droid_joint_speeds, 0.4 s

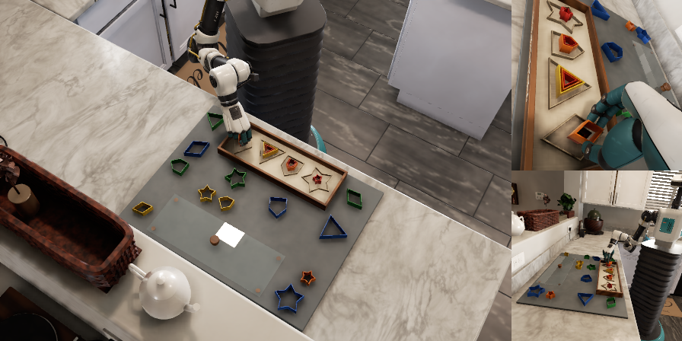R joints -5 19 130 17 -87 7, 391 -269 68, 0 0 -100, 99 10 0, 24, tips 15 25 124, 24 64 125, 6 64 125, -11 43 56, -22 42 51. Torso joints 454. Base. Camera 1457 -604 1642, -50 18 -85, 33 94 1

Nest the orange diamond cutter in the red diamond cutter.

[-0.04, -0.09, -0.09, -0.10, 0.10, -0.03, 0.91, 0.000, 0.000, 0.000, 0.000, 0.000, 0.000, 0.000, 0.000, 0.000, 0.000, 0.000, 0.000, 0.000, 0.000, 0.000, 0.000, 0.000, 0.000, 0.000]
